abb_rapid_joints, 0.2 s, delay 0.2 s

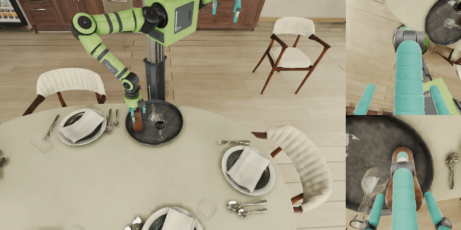R joints 54 110 -99 125 72 -48 46, 203 -460 137, 0 0 -100, -42 -91 0, 78. L joints 126 -5 -78 56 118 -115 72, 408 -70 602, 0 0 -100, 0 -100 0, 102. Torso joints 812. Camera 786 -855 937, -41 50 -76, 75 67 4
T_ROB_R: MoveAbsJ [53.5,109.6,-99.4,125.0,71.9,-47.6,46.4], vmax, fine, tool0;
T_ROB_R: g_MoveTo 77.8;
T_ROB_L: MoveAbsJ [126.3,-5.4,-78.1,56.2,118.1,-114.9,71.9], vmax, fine, tool0;
T_ROB_L: g_MoveTo 102.0;
Set_torso [812.5];

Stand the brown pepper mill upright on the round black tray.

T_ROB_R: MoveAbsJ [56.6,120.9,-86.3,130.6,86.2,-60.0,36.2], vmax, fine, tool0;
T_ROB_L: MoveAbsJ [126.7,-5.9,-78.0,55.0,118.1,-115.4,71.3], vmax, fine, tool0;
Set_torso [808.7];
